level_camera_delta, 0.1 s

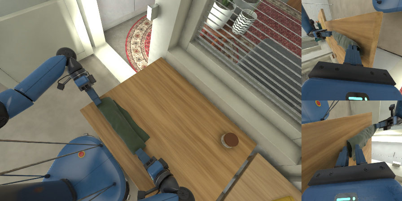R 22 647 69, -55 54 64, -35 -84 41, 24. L -179 642 295, 54 54 -64, -15 81 56, 2. Base. Camera 679, 9 90 43, 100 -9 0

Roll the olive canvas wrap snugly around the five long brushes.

R500500500 L495501498501501498498
